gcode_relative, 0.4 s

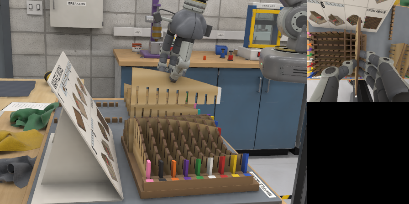R 424 373 241, 23 0 -97, 39 -92 9, 0, tips 0 -13 175, 30 10 178, 0 10 178, -30 10 178. Base. Camera 275 1353 428, 19 -94 -27, -98 -21 5

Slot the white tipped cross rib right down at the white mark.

G91 G1 X-20.6 Y67.0 Z-2.4
